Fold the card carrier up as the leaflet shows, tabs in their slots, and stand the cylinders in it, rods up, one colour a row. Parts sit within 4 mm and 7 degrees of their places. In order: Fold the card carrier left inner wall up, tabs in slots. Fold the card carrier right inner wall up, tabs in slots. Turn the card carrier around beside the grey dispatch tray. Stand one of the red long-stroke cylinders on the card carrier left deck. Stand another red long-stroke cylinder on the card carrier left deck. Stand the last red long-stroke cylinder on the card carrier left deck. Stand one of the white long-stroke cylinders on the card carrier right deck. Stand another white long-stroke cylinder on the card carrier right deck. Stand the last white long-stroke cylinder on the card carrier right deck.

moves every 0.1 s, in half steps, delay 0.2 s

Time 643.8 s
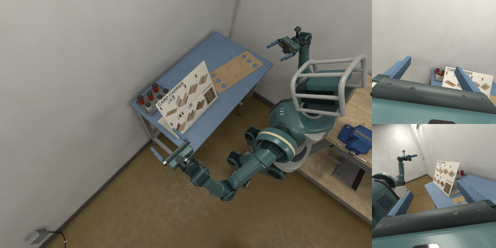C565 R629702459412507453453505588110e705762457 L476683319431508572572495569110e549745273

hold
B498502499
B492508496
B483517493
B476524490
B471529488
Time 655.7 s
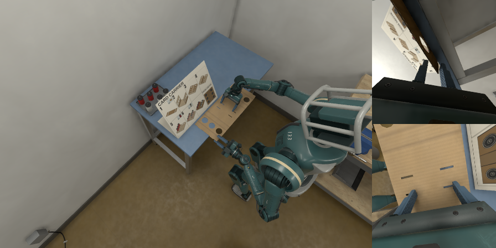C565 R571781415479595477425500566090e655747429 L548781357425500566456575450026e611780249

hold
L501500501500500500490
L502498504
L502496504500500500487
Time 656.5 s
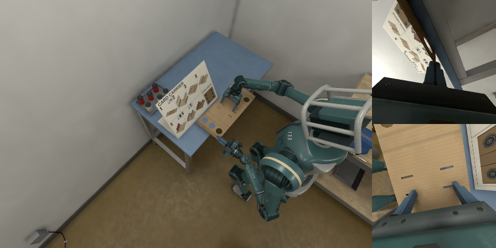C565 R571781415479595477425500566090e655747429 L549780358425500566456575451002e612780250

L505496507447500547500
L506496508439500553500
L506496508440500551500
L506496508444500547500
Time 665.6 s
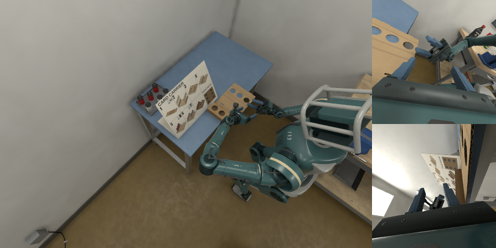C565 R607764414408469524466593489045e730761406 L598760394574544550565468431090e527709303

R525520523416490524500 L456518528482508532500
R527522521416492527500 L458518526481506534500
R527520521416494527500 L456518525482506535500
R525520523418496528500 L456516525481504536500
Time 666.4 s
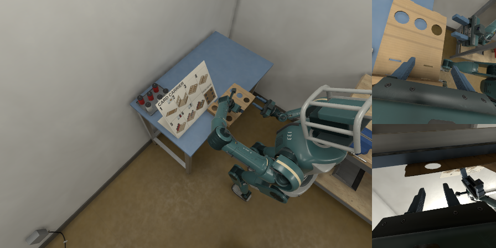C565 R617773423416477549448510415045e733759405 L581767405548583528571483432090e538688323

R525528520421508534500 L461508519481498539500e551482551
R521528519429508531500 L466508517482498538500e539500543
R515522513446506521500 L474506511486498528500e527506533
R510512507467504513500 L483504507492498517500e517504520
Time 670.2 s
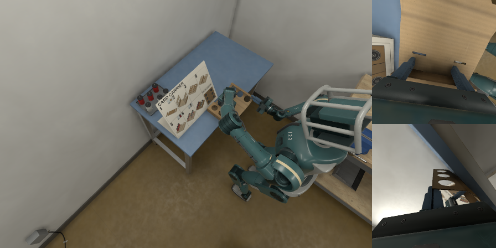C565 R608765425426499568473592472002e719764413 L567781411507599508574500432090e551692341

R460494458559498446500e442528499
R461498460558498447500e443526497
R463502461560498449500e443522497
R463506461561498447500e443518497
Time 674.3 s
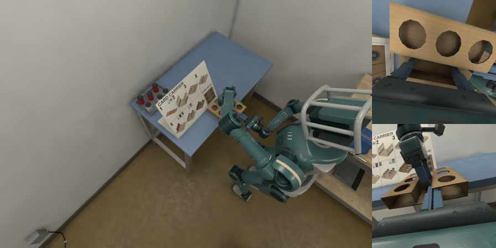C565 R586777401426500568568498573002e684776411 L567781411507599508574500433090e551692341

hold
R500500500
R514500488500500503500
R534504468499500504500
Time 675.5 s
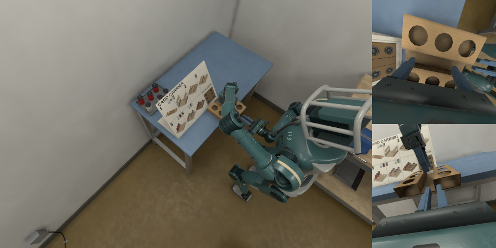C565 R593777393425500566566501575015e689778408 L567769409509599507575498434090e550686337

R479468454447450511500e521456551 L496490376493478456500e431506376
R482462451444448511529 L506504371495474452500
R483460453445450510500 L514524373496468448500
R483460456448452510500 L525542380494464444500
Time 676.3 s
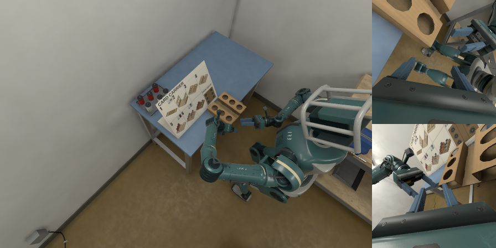C565 R584762375401510494503568574044e698759427 L571774359566573517575440472090e526703279

R489460503492452509500 L524594425475450462500
R495466517502454510500 L512602433471452469500
R500472527513456509500 L502610440466454478500
R505480534523458510500 L496618445464456486500
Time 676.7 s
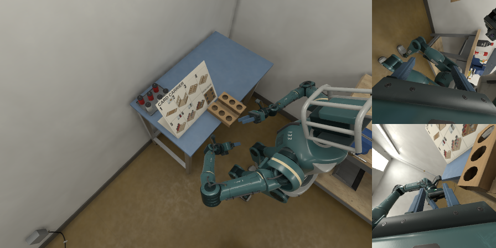C565 R582753375409501459474575561044e698749433 L577792342576554535555417509090e529717263

R509490541532462510500 L487620448461458495500
R512498546537464509500 L480624450460458502500e501534511
R515506549543464506500 L474626455458456511500
R514516553547466502500 L465626455457454518500
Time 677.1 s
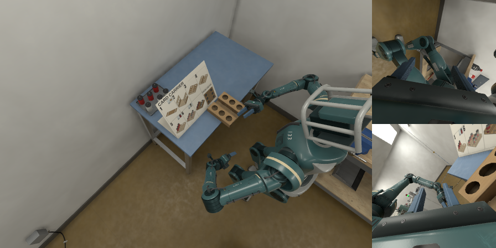C565 R583749383425507434451561562044e697738438 L575818329568559544538421548090e530726262

R510526555555468496500 L456624450458450526500
R507536555562468491500 L447620445459448536500
R503540556569472484500 L440608435460448545500
R498540560572476476500 L431590424459448552500e512540505
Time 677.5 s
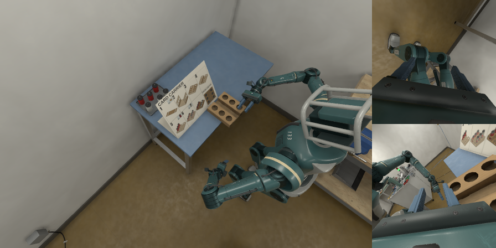C565 R586753394443534425435537566044e691728442 L567845319541581542525446580090e531734265

R489536560577480475500 L425566413459452557500e521542486
R485532559579484472500 L424546402458456562500e530546470
R486524552570490476500 L437526411463464553500e530542470
R489516536550494483500 L456510436474476538500e522532485
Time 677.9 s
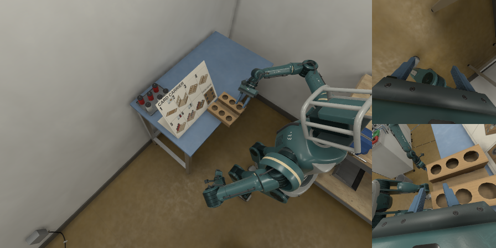C565 R585761407465578448427513567044e677713444 L552863302492597522506479597090e535743263

R495508520528498490500 L474502466484488523500
R497502506511500497500 L491500489
R500502500
L499500501
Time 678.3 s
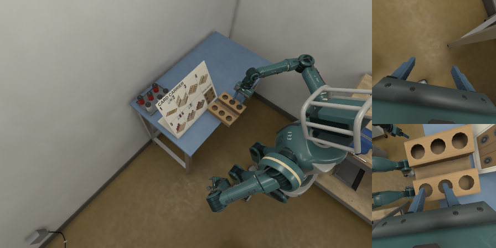C565 R583764414477594474426500567044e670706442 L544865291466594502494495600090e538748261

hold
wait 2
R500500497
hold
hold
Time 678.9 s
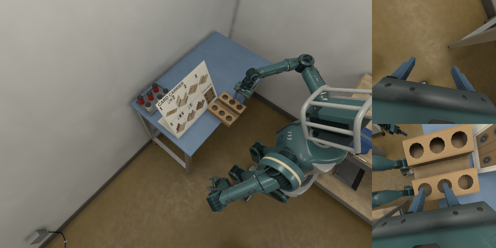C565 R583764414477594475426500567044e670707442 L544865291466594502494495600090e538748261

R500504500
R497524497500502500500
R497546495
R497554495500502500500
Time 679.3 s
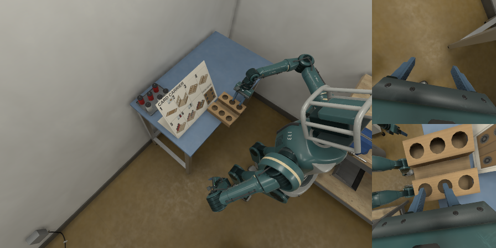C565 R583766414477594475426500567044e669707442 L544865291466594503494495600090e538748261

R499550499500502500468
R500532500
hold
hold
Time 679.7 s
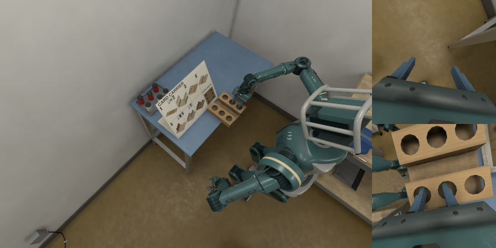C565 R583776413477594475427500568036e668711442 L544865291466594503494495600090e538748261

hold
hold
R501496501
R512478505500502500500
R526458513500506500500
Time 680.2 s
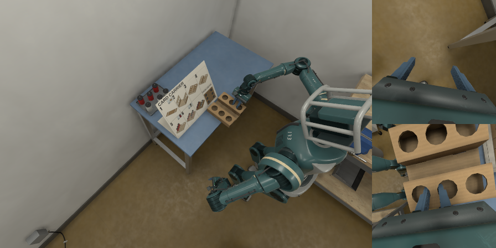C565 R583776413477594475427500568022e668712442 L544865291466594503494495600090e538748261

R563450532500516500500
R599452549501526499500e618470509
R618464555501530499500e637478500 L500498500
R622476556503534497500e638492487
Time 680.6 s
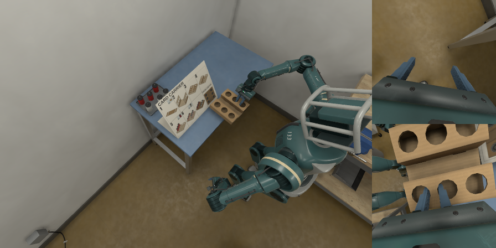C565 R593768418475594478433500574022e684707444 L544865291466594503494495600090e538748261

R626482557503538497500e643502473
R629484557501540499500
R628486556503542500500
R628486555504546498500
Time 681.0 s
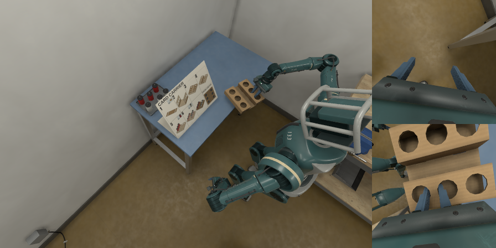C565 R620762430470595487455498589022e715707438 L544865291466594503494495600090e538748261

R629484554504550498500
R630480555504552498500
R629478554506556500500
R632476554507564501500e578538401
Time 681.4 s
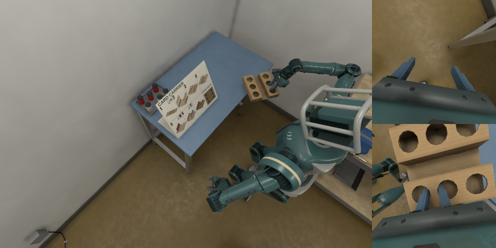C565 R647758441468595500488496599022e740713420 L544865291466594503494495600090e538748261

R632472554507570501500e563538406
R629470554506576503500e544532418
R628466555507584504500e530524430
R625460556510590504500e523518445
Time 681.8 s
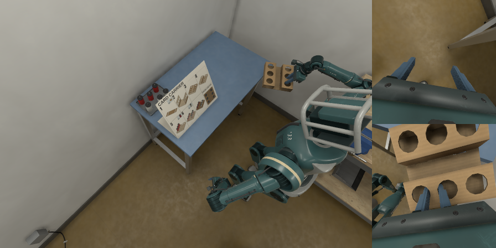C565 R675753452471594520536491593022e754721400 L544865291466594503494495600090e538748261

R613460553509592505500e512508468
R602460551509592505500e506502487
R593458552510592507500e500492500
R586458551510592509500e495492514
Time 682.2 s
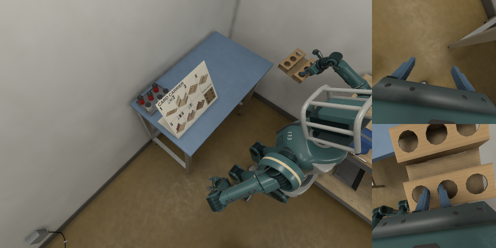C565 R701745462488591539586490551022e757723392 L544865291466594503494495600090e538748261

R581460551512590511500
R579462552510592509500
R576462553510590509500
R572466549512588511500e481486542
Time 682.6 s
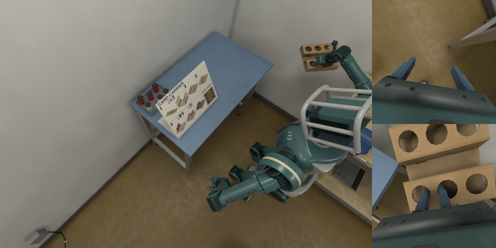C565 R719736472511588547599495485022e756721396 L544865291466594503494495600090e538748261

R557474535510570509500
R542482525506550505500
R523492513503526503500
R506496505
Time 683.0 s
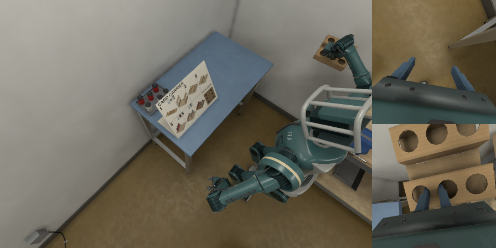C565 R733730481530586540575505434022e752718404 L544865291466594503494495600090e538748261

hold
hold
hold
R500494500 L500494500
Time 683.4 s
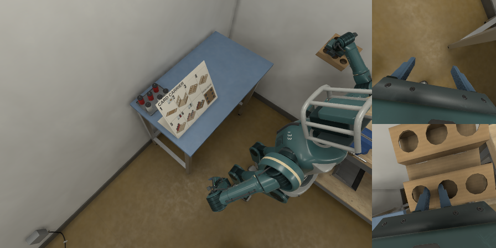C565 R735729482533586539570506429022e752717404 L544865291466594503494495600090e538748261

R500480500e499482501 L500480500e501482499
R500466500e500464500 L500466500e500466500
R500456500e499456501 L500456500e499456499
R500450500e499458504 L500450500e498454496
R500454500e497460503 L500454500e500456497
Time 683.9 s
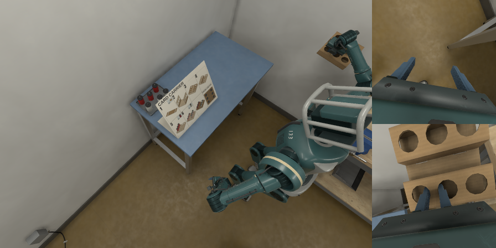C565 R735725482533586539570506429022e752714405 L544861291466594502494495600090e538743261

R500456500e499458501 L500458500e500458500
R500458500e500458500 L500458500e500458500
R500460500e500458500 L500460500e500460500
R500460500e500458500 L500460500e500460500
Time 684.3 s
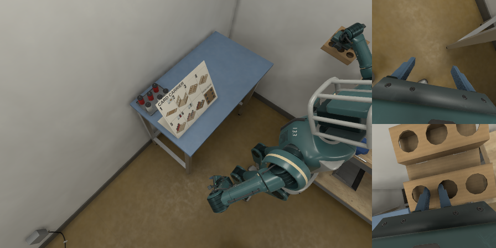C565 R735713482533586539570506429022e752702405 L544849291466594502494495600090e538731260

R500460500e500460500 L500460500e500460500
R500460500e500460500 L500462500e501462501
R500458500e500458500 L500460500e501460501
R500458500e500458500 L500458500e501458501
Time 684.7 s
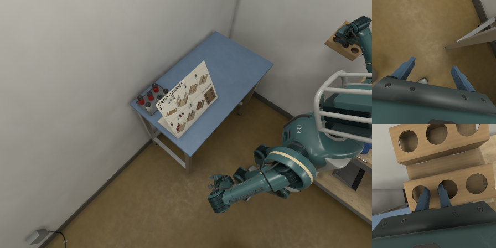C565 R735704482533586539570506429022e752693405 L544840291466594503494495600090e538723260

R500460500e501456499 L500460500e500458503
R500470500e503458494 L500470500e502466507
R500482500e501474496 L500482500e500480506
R500494500
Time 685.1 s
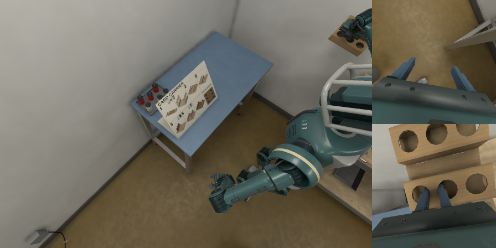C565 R735696482533586539570506429022e752684405 L544832291466594503494495600090e538714261

hold
hold
hold
hold
